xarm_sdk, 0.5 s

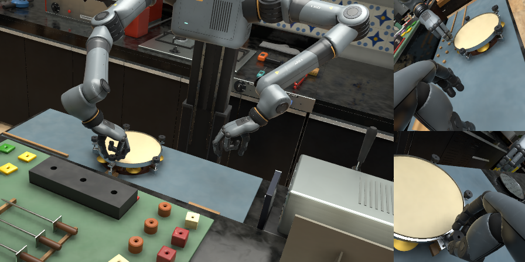R 590 -124 91, -1 0 -100, -50 87 0, 18, tips 17 30 124, 25 64 125, 6 66 125, -14 43 57. L 455 223 141, 0 0 -100, -45 89 0, 55, tips 16 -11 123, 27 -83 125, 6 -83 125, -13 -40 66. Base. Camera 1590 373 815, -85 -20 -48, -30 94 14
right.set_servo_cartesian([589.7, -123.8, 90.8, -180.0, -0.4, -150.1])
right.set_gripper_position(162)
right.move_thumb(17.2, 30.0, 123.6)
right.move_index(25.0, 63.7, 124.8)
right.move_middle(5.6, 66.0, 124.5)
right.move_ring(-13.6, 43.0, 56.7)
left.set_servo_cartesian([455.0, 223.0, 141.4, 179.7, -0.1, -153.4])
left.set_gripper_position(491)
left.move_thumb(16.5, -10.8, 123.2)
left.move_index(26.8, -82.6, 124.8)
left.move_middle(5.6, -82.9, 124.7)
left.move_ring(-13.1, -40.4, 66.3)
base.move(0.0, 0.0, 0.0)

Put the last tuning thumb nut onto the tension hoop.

right.set_servo_cartesian([590.5, -123.9, 89.0, -180.0, -0.4, -150.1])
right.set_gripper_position(28)
right.move_thumb(17.2, 38.0, 120.5)
right.move_index(25.0, 60.5, 123.8)
right.move_middle(5.6, 59.9, 122.5)
right.move_ring(-13.5, 43.1, 56.7)
left.set_servo_cartesian([455.4, 223.4, 141.2, 179.7, -0.1, -153.4])
left.set_gripper_position(494)
left.move_thumb(16.6, -10.5, 123.2)
left.move_index(26.7, -82.8, 124.8)
left.move_middle(5.6, -82.9, 124.6)
left.move_ring(-13.3, -40.7, 66.1)
base.move(-0.1, 0.0, 0.0)
